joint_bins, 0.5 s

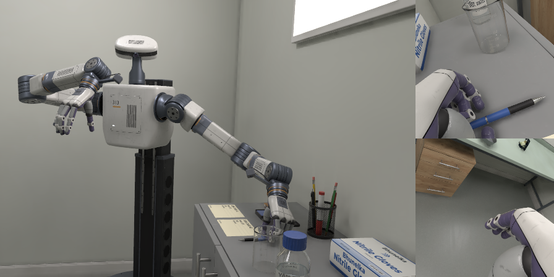R joints 98 3 -77 95 -118 102 -95, 511 101 288, 0 0 -100, 100 0 0, 96, tips 15 -12 123, 21 106 124, 4 106 125, -13 107 122, -28 104 102. L joints -23 53 40 76 72 -50 5, 405 709 -1, 26 -23 -94, -78 -63 -6, 13, tips 17 -26 106, 17 -66 108, 6 -44 74, -10 -40 66, -21 -39 59. Torso joints 655. Camera 1452 974 419, -91 -40 -12, -41 91 4

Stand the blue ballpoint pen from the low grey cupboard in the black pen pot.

128 128 128 127 128 128 128 255 128 128 128 128 128 128 128 128 128 128 128 128 128 128 128 131 129 133 110 141 125 104 33 128 128 128 128 128 128 128 128 128 128 128 128 128 128 128 128
